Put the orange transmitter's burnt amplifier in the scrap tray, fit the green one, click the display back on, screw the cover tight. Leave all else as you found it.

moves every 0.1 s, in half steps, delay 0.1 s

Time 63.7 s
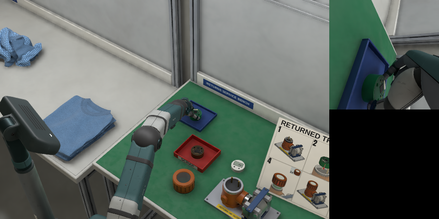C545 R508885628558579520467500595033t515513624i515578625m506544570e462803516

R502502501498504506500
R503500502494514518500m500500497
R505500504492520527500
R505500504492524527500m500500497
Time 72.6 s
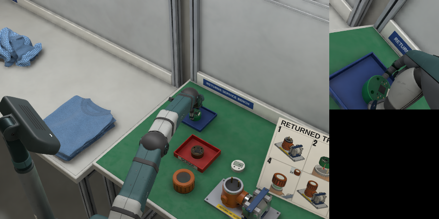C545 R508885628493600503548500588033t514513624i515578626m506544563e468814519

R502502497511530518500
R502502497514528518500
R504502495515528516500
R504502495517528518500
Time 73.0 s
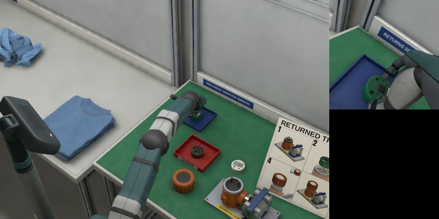C545 R509885628483597515565500576033t514513624i515578626m506544563e468810518

R502502497514522515500
hold
hold
R500500500500500500500t503511499i501488498m500501499
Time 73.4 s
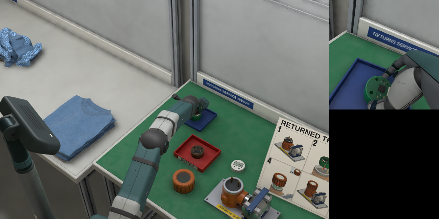C545 R509885627477594526575500566033t514513624i515578626m506544563e468807516

hold
Rt501506500i500494500
Rt499500500i500501500m500499501
Rt498498500i500503500
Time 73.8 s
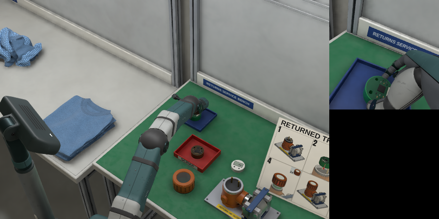C545 R509885627477594526575500566035t516512624i515578626m506545562e468807516

Rt499496500i500504500
Rt499490500i500511500m500499503
Rt500491500m500500506
Rt500495500m500499507
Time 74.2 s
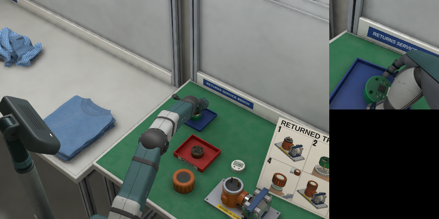C545 R509885627477594526575500566045t514506625i515586626m506544565e468807516

Rt501499500m500500506
R500498500m500500505
R500496497
R497494498493488492500m500500502
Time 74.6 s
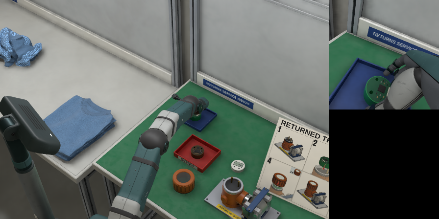C545 R509885627477594526575500566049t515503625i515590626m506544573e468807516

R496494502483468480500
R495498506476452469500
R495500506474444465500
R494500505478442463500
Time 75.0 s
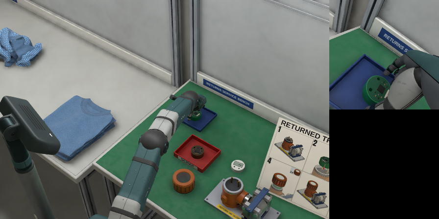C545 R508885627487599510557499582049t515503625i515590626m506543574e468810518

R492500504483442462500
R492500501487444460500
R490502500491444458500
R491502498495444456500
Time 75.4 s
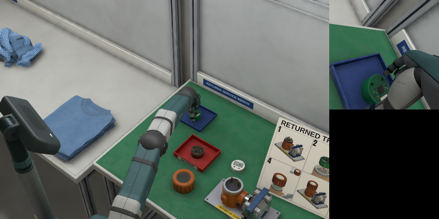C545 R508885628514599498520500598049t515503625i515590626m506543574e467813520

R491502496499446454500
R492502494503448452500
R492504494509452452500
R494504495510464460500
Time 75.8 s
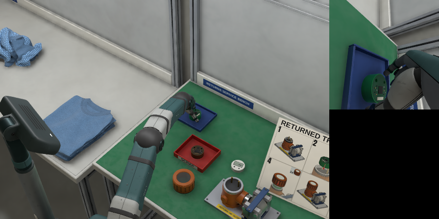C545 R508885627545589508482500598049t515503625i515590626m506543574e464807518

R497502498506482479500
hold
R500502500
hold
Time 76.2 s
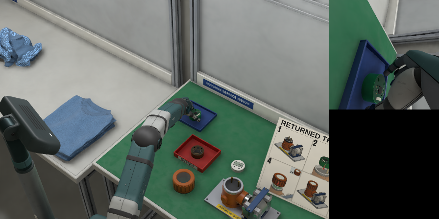C545 R507885627555582517470500595049t515503625i515590626m506543574e462803516

Rt500511500i500489500
hold
Rt500511500i500489500
Rt500510500i500489500
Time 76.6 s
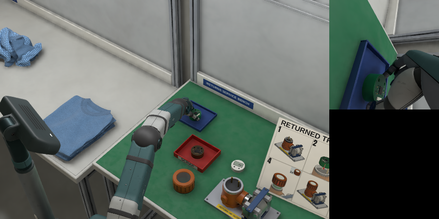C545 R507885627555582517470500595036t515512625i515581626m506543574e462803516

Rt500498500i500499500
Rt500502499i501496499m500500499
Rt500507499i501492499m500500497
R501502498t501510499i501491499
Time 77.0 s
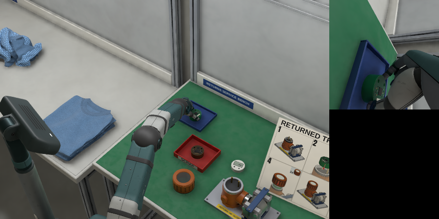C545 R507885627555582517470500595034t515512624i515579625m506543573e462803516

Rm500500497
R500504500t501512499i501489499m500500497
Rm500500497
Rm500500497
R502502501498504506500
R503500502495514516500m500500497
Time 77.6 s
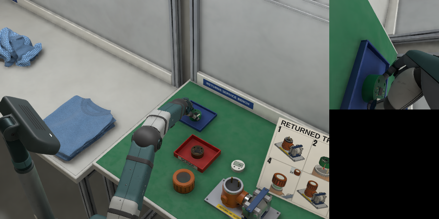C545 R507885627555582517470500595033t515513624i515578625m506544568e462803516

R505500504492520524500
R505502504492524527500m500500497
R505502504495526526500
R504502501496526525500
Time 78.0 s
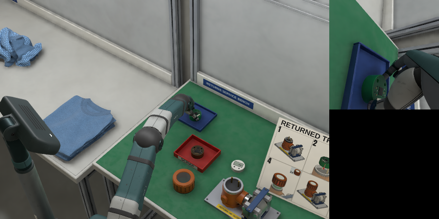C545 R507885627544589508482500598033t515513624i515578625m506544565e464807518

R504502501496526525500t502512499m500501499
R506502502499528524500
R506502502500528523500
R507502500500528523500
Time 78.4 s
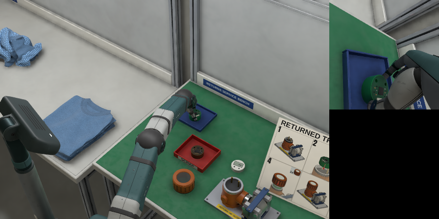C545 R508885628528596500501500600033t515513624i515578625m506544563e465811519

R506502499502528521500
R506502499503530522500
R506504499504530521500
R506504499506530522500
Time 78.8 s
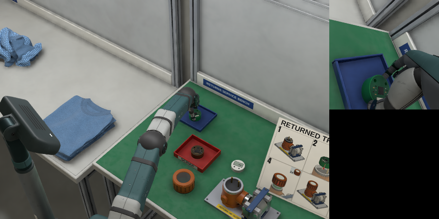C545 R508885627513599497521500598033t515513624i515578626m506545563e467814520

R504502498507530520500
R504502498507530520500
R504502498508530519500
R504502498508530519500
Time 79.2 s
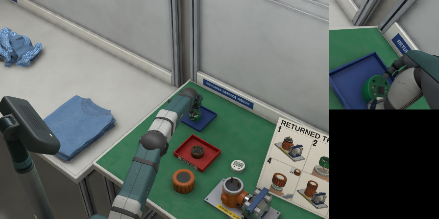C545 R508885627498600501541500591033t515513624i515578626m506545563e467814519

R502502497511530518500
R502502497511530518500
R504502495514528518500
R505502496514528518500
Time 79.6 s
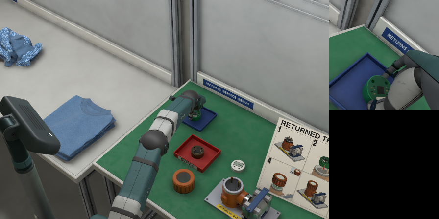C545 R508885627486598510559500580033t515513624i515578626m506545563e468811518

R502502497
R500500500498498499500
R498500503493484490500
R498500503490478487500
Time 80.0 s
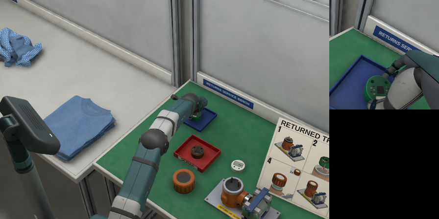C545 R509885627481597517568500573033t515513624i515578626m506545563e468809517

R498502503488476486500
R498502503489476484500
R496502502493482490500
R497502500496490495500
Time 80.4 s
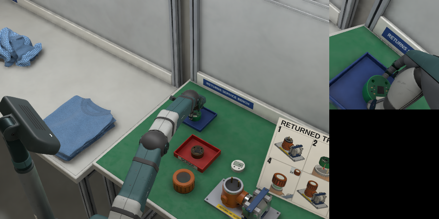C545 R509886627489599507555500583033t516513624i515578626m506545563e468812519

hold
R500502500500500500500
hold
R500490497
R500470493
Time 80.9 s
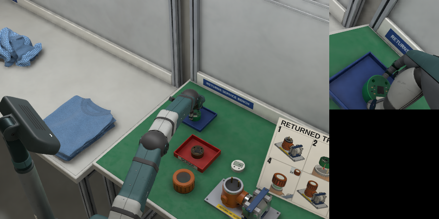C545 R508886627491599506552500586033t516513624i515578626m506545563e468812519

R508448473500502500500
R516438442500506500500
R521438416500508500500
R524444401500510500500
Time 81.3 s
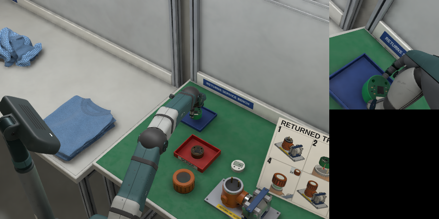C545 R510877622491599506553500585033t516513624i515578626m506545563e467803514

R528450396499512502500
R529454394499512502500
R530456393499514502500
R531460388499514502500
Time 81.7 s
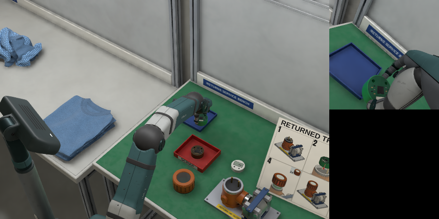C545 R515867601491599507560500580033t516513624i515578626m506545563e465784499

R532464387499514502500
R536466385497516500500
R536468385497516500500
R536470385498518499500
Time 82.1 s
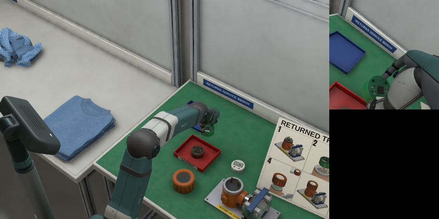C545 R520859578492599508568500573033t516513624i515578626m506545563e462772483

R535470386500518500500
R535470386499520502500
R536472385497520500500
R538476383497522500500
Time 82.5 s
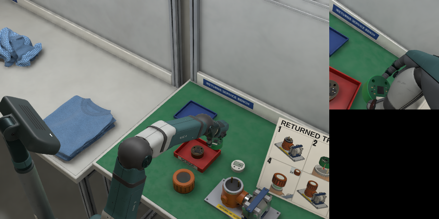C545 R526853555493599510577499564033t516513624i515578626m506545563e457765469

R539480382497522500500
R539482382497524500500
R536486385500524500500
R534494388500524500500
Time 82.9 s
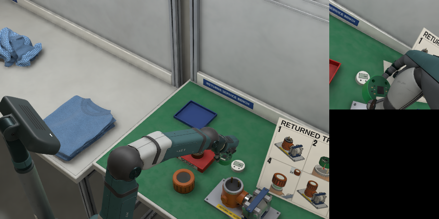C545 R533849532494599510586500551033t516513624i515578626m506545563e451761458

R529506404498520499500
R521520436497514500500
R511522466
R506514485
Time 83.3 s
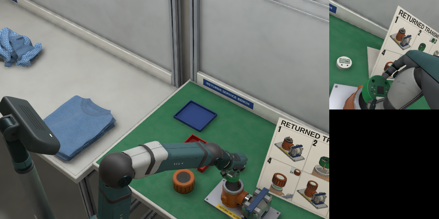C545 R537850514496599511592500539033t516513624i515578626m506545563e447760452

hold
hold
hold
hold
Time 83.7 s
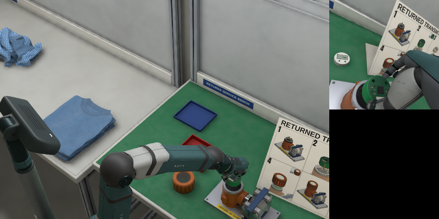C545 R538852512495599510593500538033t516513624i515578626m506545563e447760452

R500500500
R500504500501500498500
R499508502
R499510502
R500510500
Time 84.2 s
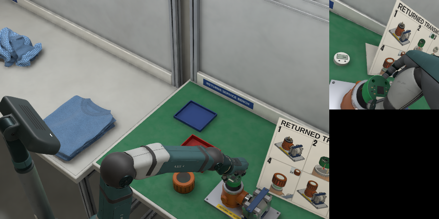C545 R538853513496599511593499538033t516513624i515578626m506545563e447760452

R500512500
R500512500
R499512502
R499512502
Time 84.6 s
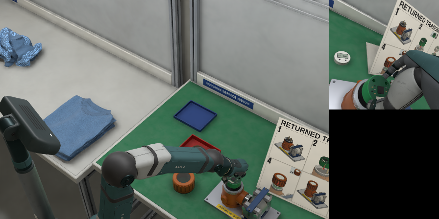C545 R538855513496599511593499538033t516514624i515578626m506545563e448760453

R499512502
R498512499
R500512500
R500510500
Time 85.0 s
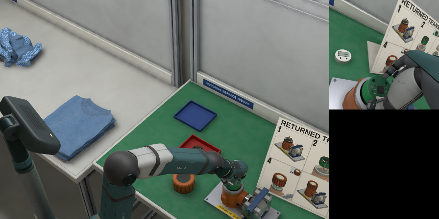C545 R538858513496599511593499538033t516514624i515578626m506545563e449761454

R500512500
R500512500
R500512500
R500512500
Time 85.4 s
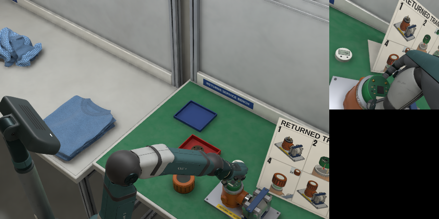C545 R538860513496599511592499538033t516514624i515578626m506545563e451761454

R500510500
R500506500
hold
hold
Rt499507499i500492499
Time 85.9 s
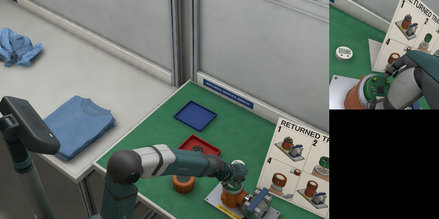C545 R538862513496599511592499538033t516513624i515578626m506545563e452761455

R498500499t500502500i500498500
R498498499t500499500i500501500
R500494500t500497500i500503500
R499482502t500495500i500506500m500500501
R498470506500498500500t499488500i500512500m500499505
R491470516498494499500t499492500i500509500m500498507
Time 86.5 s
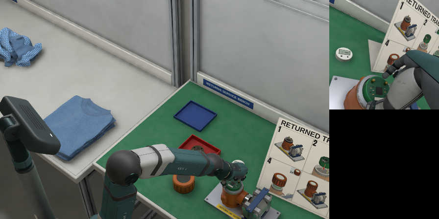C545 R538860513496599511592499538040t516509624i515584626m506545564e451761455

R486480532498490499500m500499507
R487498558498484499500m500500506
R491518578496478499500i500499500
R502534591494476498500t500501500
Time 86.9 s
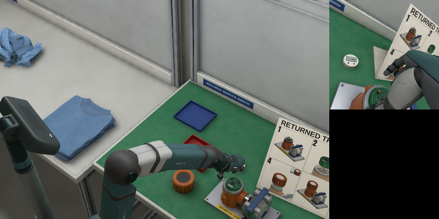C545 R535857521496600509589499546050t515503624i515591626m506543572e450761455

R510540593495476496500m500500501
R520546590495478496500
R526552585494480495500
R531562578495482496500
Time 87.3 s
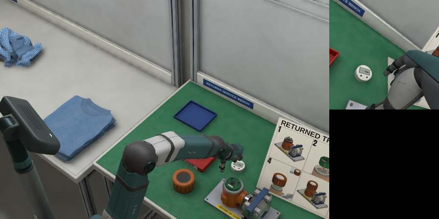C545 R539865539497600503580501560049t515503624i515590626m506543574e461765466

R530566567496486495500
R522568547498490496500
R512562527500494497500
R505540514
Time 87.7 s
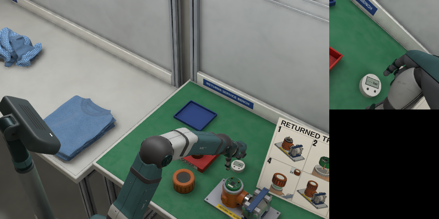C545 R545879550499600500574501567048t515503624i515590626m506543574e472774479

R501514506501498498500
R500500500
hold
R502500501
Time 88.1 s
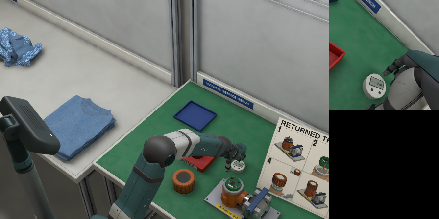C545 R545882551500600500573500568048t515503624i515590626m506543574e475777481

R508502509
R515506514
R515516514
R510528510
